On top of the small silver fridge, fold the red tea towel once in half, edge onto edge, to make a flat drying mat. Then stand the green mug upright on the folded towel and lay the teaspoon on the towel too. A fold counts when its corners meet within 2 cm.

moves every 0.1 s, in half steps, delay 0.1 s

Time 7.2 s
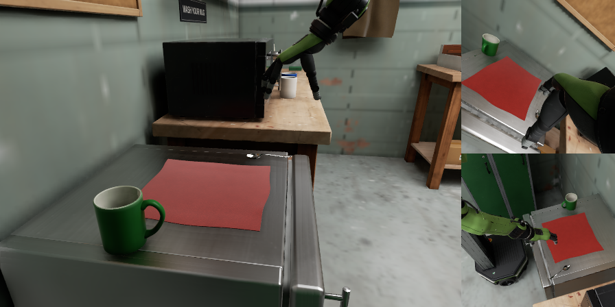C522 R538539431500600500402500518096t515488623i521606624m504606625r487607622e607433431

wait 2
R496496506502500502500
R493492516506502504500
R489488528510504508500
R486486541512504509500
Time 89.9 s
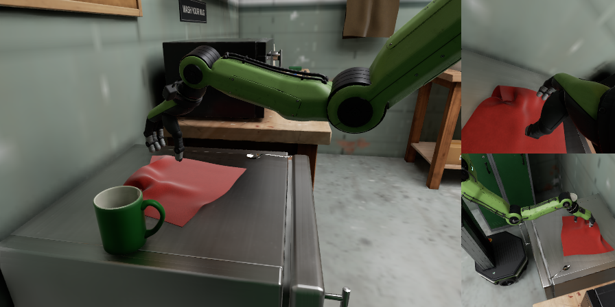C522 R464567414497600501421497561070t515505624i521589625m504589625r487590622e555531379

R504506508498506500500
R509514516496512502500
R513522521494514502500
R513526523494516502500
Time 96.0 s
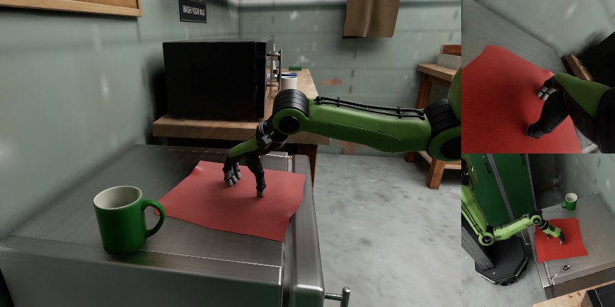C522 R509587409503600505425499566070t514504625i521589625m504589625r487590622e600546382

R524504499
R528504499502496500500t501498499
R530504499502496500500
R530504499504496498500
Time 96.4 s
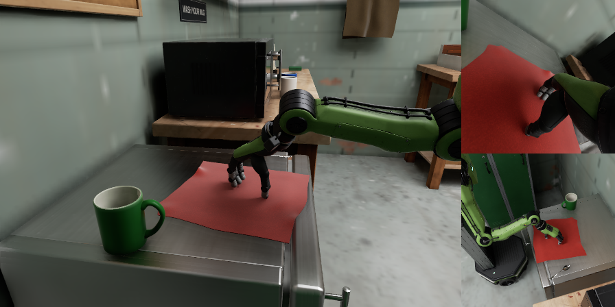C522 R513587408503600506424498564069t515505625i521589625m504589625r487590622e604545382

R528502499
R528502497502496498500
R524502497
R520502499502496500500t499499500
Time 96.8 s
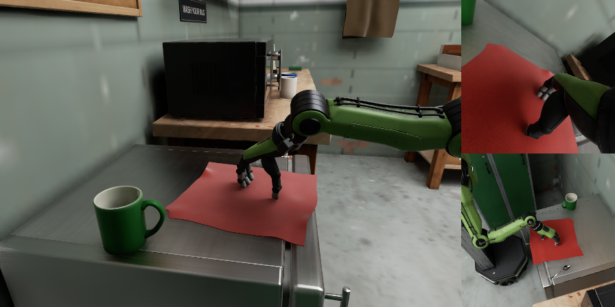C522 R518587407504600508422498563070t516504624i521589625m504589625r487590622e610545383

R512502501
hold
hold
hold
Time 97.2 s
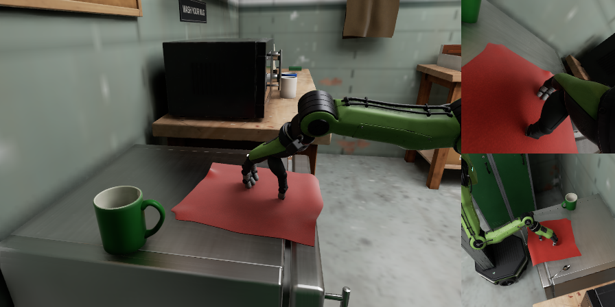C522 R521587406504600509421498561070t515504624i521589625m504589625r487590622e612544383

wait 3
R502504502
R500504496500498500500
R499504488500494498500
R497504480500490500500
R495502476500488500500
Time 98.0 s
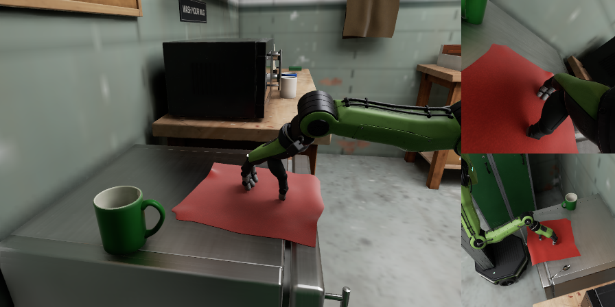C522 R520588404505599509419499559070t513504624i521589625m504589625r487590622e612545382

R495504472500486500500
R493504468500484500500t503500500
R493504466500484500500t504500500
R490506464500484500500
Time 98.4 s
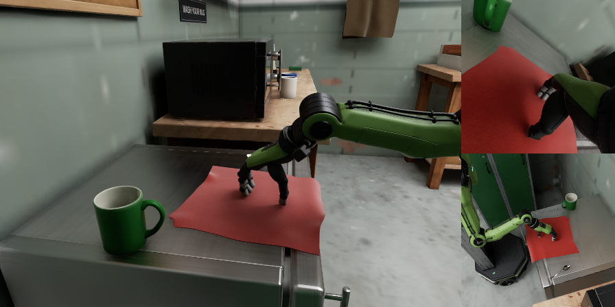C522 R519588398504599510414499550071t513503624i521589625m504589625r487590622e612547378

R490506462500484500500t504501501
R492506460500484500500t504501501
R492506460500484500500t505501501
R490508462500484502500
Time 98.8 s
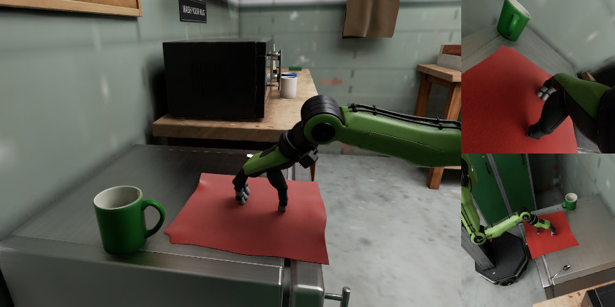C522 R517588389503599510408499538071t513503624i521589625m504589625r487590622e611549370

R490508462500486502500
R492508464500486500500t506502500
R493508468500488500500
R493506470500488502500
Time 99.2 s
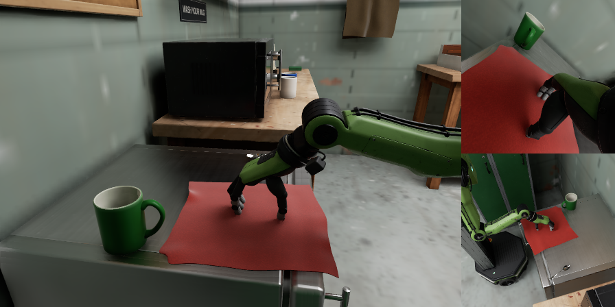C522 R515588382502599511404499530071t514503624i521589625m504589625r487590622e610551365

R495506472500490502500
R495506476500492500500t505502500
R497506484500494500500t505502501
Rt504502501
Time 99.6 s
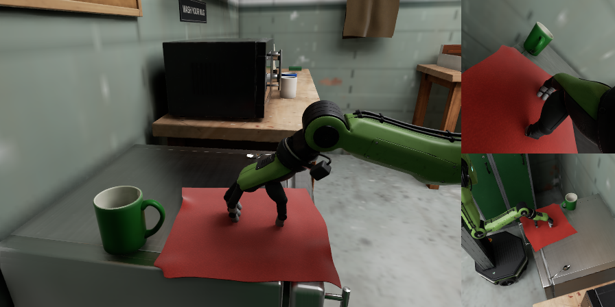C522 R514588376502599511403499523070t516504624i521589625m504589625r487590622e609552360

hold
R500508502
hold
R500506496500498502500t503502500
R497506488500496502500
R497506482500494502500
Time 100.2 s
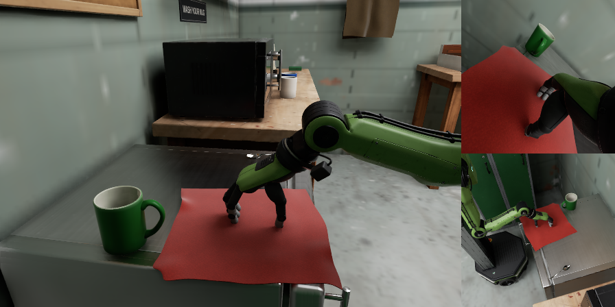C522 R514587376501599511402499521070t516504625i521589625m504589625r487590622e608552359

R495504480498494502500t503502500
R495504480500494502500
R495506482500494502500t502502500
R497506488
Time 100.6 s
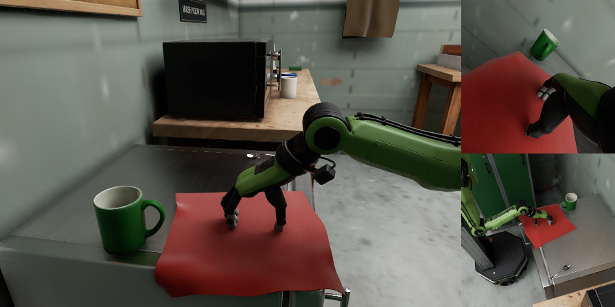C522 R513587372501599511401499517070t516505624i521589625m504589625r487590622e608553355

hold
hold
Rt503501500
R500504502500502500500
R502504510500504500500
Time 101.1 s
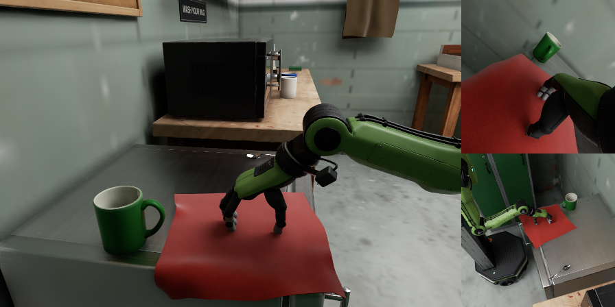C522 R512588370500599511401499515069t515505624i521589625m504589625r487590622e607553354

R503504518500508502500t502500501
R505504524500510502500
R507504530500510500500
R507504532500512500500t498501500
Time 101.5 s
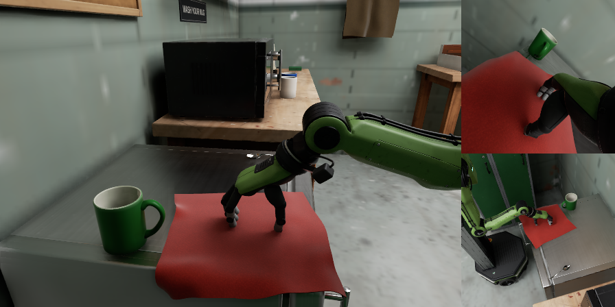C522 R513587374501599510402499521070t518504625i521589625m504589625r487590622e608552356

R505502534500512502500
R505502534500512502500t497501500
R508502536500512502500
R507502534500514500500t498501500
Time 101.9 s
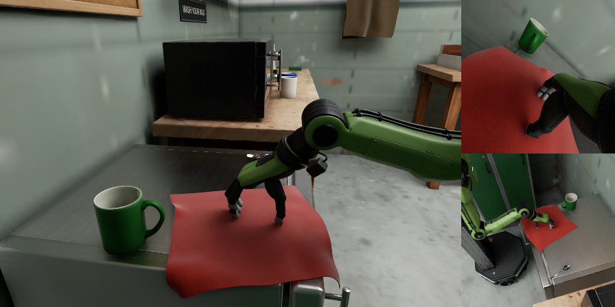C522 R514587380501600510404498529070t516504625i521589625m504589625r487590622e609552362

R507502532500512500500t498501500
R505502532500512502500
R505502528500510502500
R505502524500508500500
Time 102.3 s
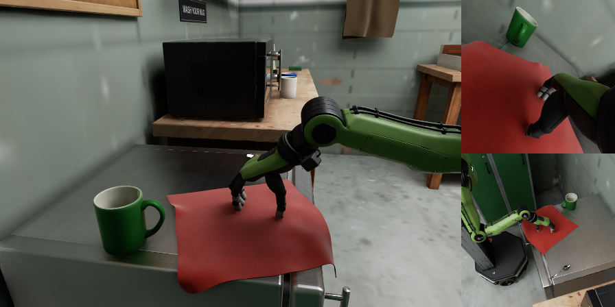C522 R516587386502600509407498538070t515504625i521589625m504589625r487590622e610550368

R503502516500506500500
R500502510
Rt499501499
hold
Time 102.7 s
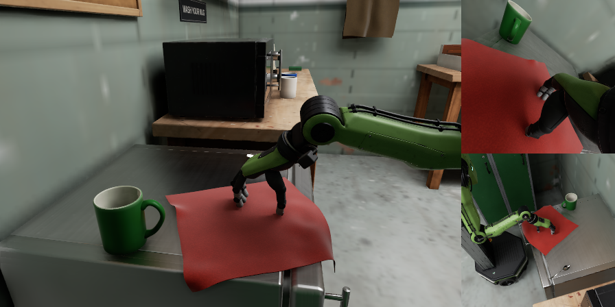C522 R516588389502600509409499541070t514504624i521589625m504589625r487590622e610549370

hold
R500500502t500501500
hold
R500502502500502500500
R500504504498504498500
R500504508498508496500
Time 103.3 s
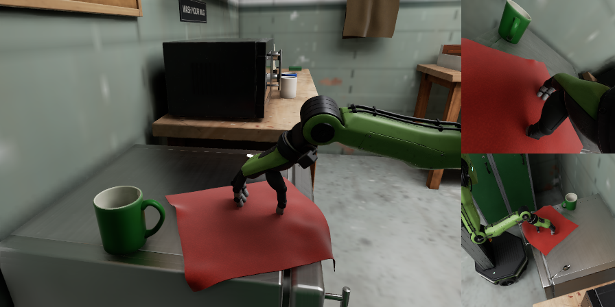C522 R516588389503600508409499542070t514505624i521589625m504589625r487590622e610549370

R502506510498508498500t500501501
R503506512498508500500t501500500
R505506512498506500500t501499500
R504506510498506498500
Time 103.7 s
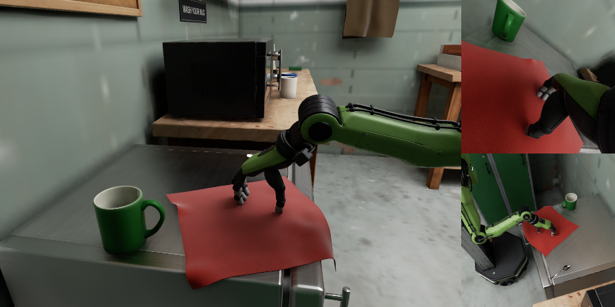C522 R516588391503600506412500547070t515504624i521589625m504589625r487590622e610549372

hold
Ri499500500
R502506502500500498500
hold
R502508502
R504510506498502500500t499500500
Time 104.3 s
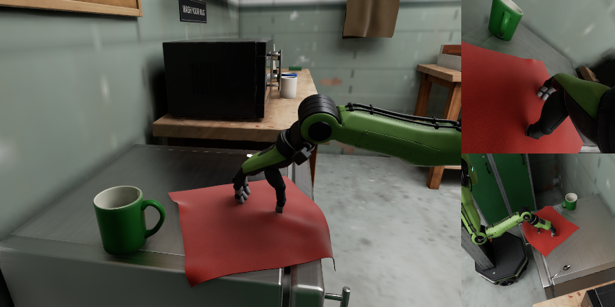C522 R517588391503600506412500548070t516504624i521589625m504589625r487590622e610549372

R507510512498506500500
R507510518498510500500t499501501
R507510522498512502500
R509508524496512502500i500500501
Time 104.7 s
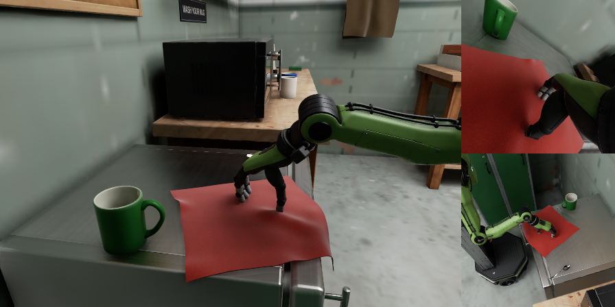C522 R517588393502600505415499552072t516502624i521589625m504589625r487590622e610548373

R511508526498514502500
R511508526498514502500t498502500i500499500m500499500r500497500
R509508526498514502500t499509500i500495499m500497500r500494500
R509508524498512502500t500518500i500490500m500495500
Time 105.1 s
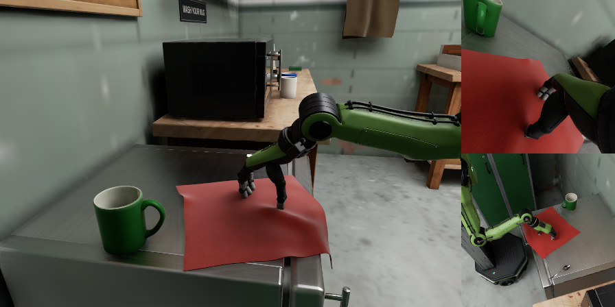C522 R518588397501600502421499561071t516502625i521588625m504588625r488587622e611547377

R509508522498510502500t501525499i500487500m500493500r500496500
R507508522498510502500t500518499i500491500m500494500r500495500
R505508520t500511499i500494499m500494500r500492500
R503508516500504500500i500495499m500493500r500489500
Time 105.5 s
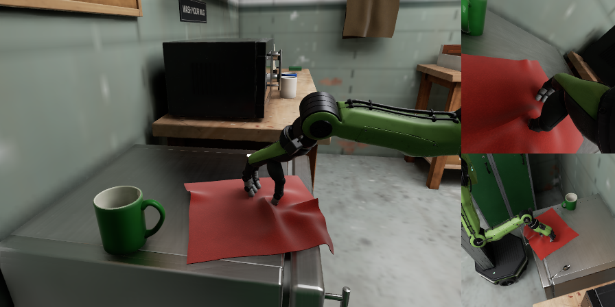C522 R519588399500600500425499566044t516520624i521576625m504580625r488580622e612546379

Rt500502500m500494500r500491500
Rt499500500i500498500r500494500
Rm500497500r500496500
Rr500497500
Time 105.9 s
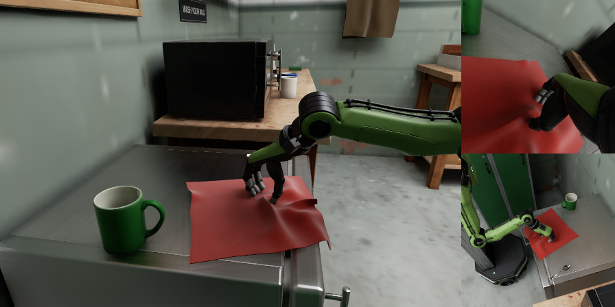C522 R519588400500600500426500567039t516519624i521572625m504575625r488571622e612546379

Rt499500500
Rt499500500
R502508504t499499501i500501501m500500501
Rt499493501i500507501m500506501r500508501
Rt499486501i500516501m500515501r500518501
Rt499483500i500519500m500518500
Rt499484499i500516499m500516499r500516499
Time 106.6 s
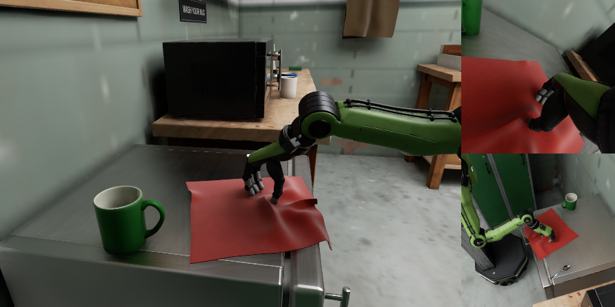C522 R519587400499600500426499567055t515512625i521582626m504582626r488581623e612546379

R504510504t500488499i500511499m500511499
Rt500491499i500503500m500508500
Ri500499500
Ri500497500
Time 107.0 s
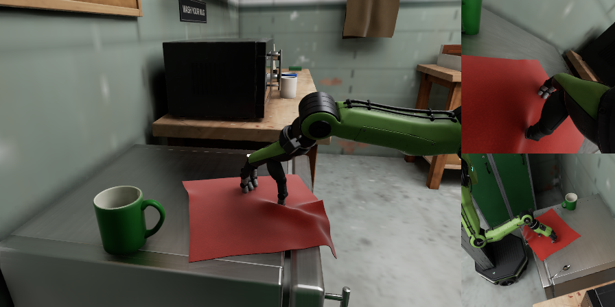C522 R519588400500600500426499567080t515500624i521595625m504594624r487592622e612546379

R502506502t500498500i500497500
R502506502t500499500m500503501
R500506506500502500500
R501508512498506500500t500501500m500502501
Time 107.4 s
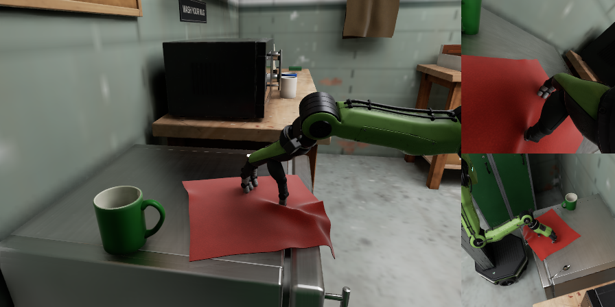C522 R519588400499600501426499567081t515498624i521592625m504594625r487593622e612546380

R501508516498510502500
R501508518496512502500t500502501
R501508520496512502500m499501501
R501508522496514502500t500503501
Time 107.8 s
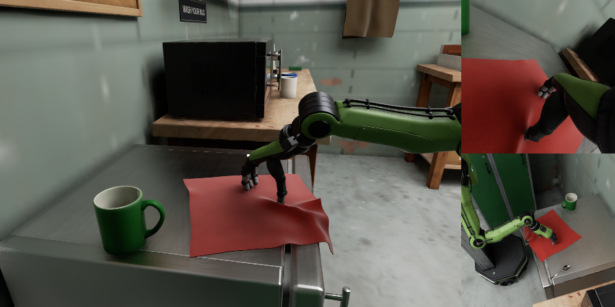C522 R519588403497600500430498571080t515498624i521592625m505594625r487593622e612545382

R501508524496514502500t500501500i500499500r500499500
R501508526498514502500t500507501i500496500m500499500r500494500
R501508526498514502500t500513501i500492501m500497500
R501506524498514502500t500517501i500491501m500496500
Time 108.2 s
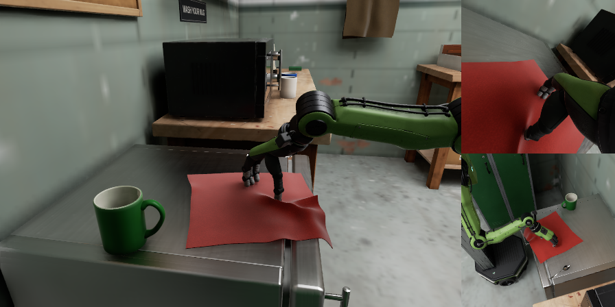C522 R519587408495600498438498578076t515499625i521589625m505592625r487589622e611544384

R503506524498512502500t500512500i500495500r500498500
R503508524498510502500t500507500i500499500r500497500
R503506522500508502500m499498500r500495500
R503506518500506500500t500503500i500500499m499498500r500495500
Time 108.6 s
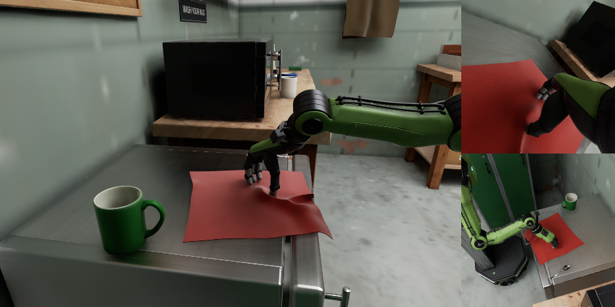C522 R519587410493600497444499583064t515506625i521583626m505588625r488586622e610543385

R503506514t500502500
hold
Rr500499500
Rr500499500
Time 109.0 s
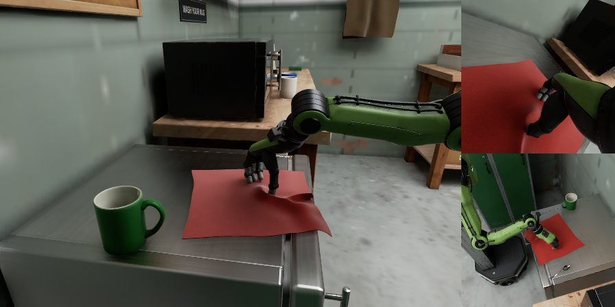C522 R519587412493600497446499584064t516505625i521583625m504586625r488581622e610543386

R504500506t499502500i500501501
R504490506502502500500t499500500i500504501m500503501r500504500
R502480506t499496500i500508501m500506501r500510500
R500472506504502500500t500494500i500509500m500507500r500513500
R501474512504502498500
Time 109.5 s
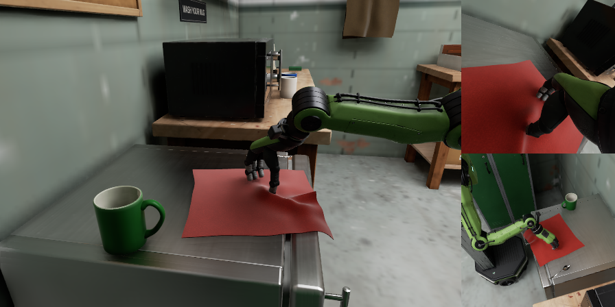C522 R519586413493600498447498585068t515505625i521587626m504589626r488585622e610542387

R499478520504504498500
R497486532506506500500
R496488544506506500500
R498490542506506500500
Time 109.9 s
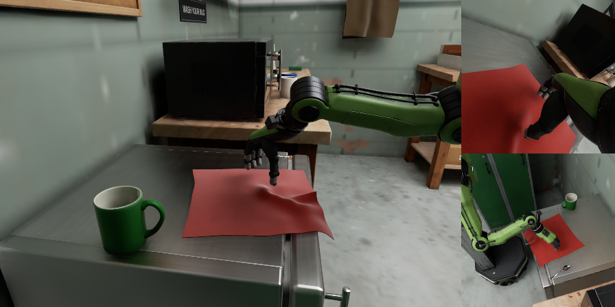C522 R519581417494600502449496586078t515501625i521593626m504594625r488594622e609540391

R499494524
hold
R500498500
hold
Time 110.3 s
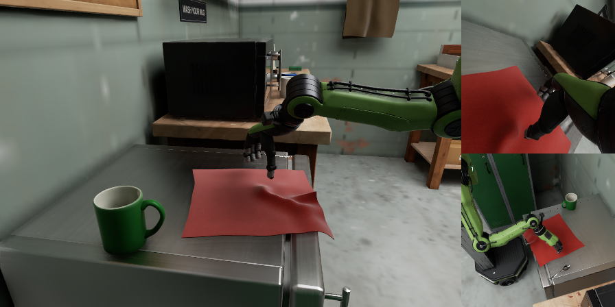C522 R519580423494600504452493587078t515500625i521593626m504594625r488594622e608539393

hold
R497498522502506500500t500501500i500499500m500498500r500498500
R494498542502510500500t500509500i500490500m500489500r500490500
R492502550504510500500t500511500i500489500m500488500r500489500
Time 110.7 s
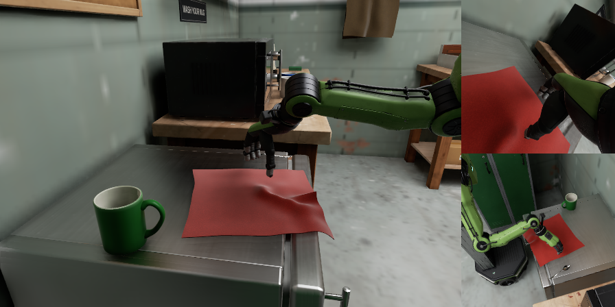C522 R518579427494600506455492589073t515503625i521590626m504590625r488591622e606538395

R494506552504508498500t500510500i500490500m500489500r500489500
R496510548502508498500t500502500i500496500r500495500
R496512542502508500500t500502500i500497500r500497500
R497512534t500503500
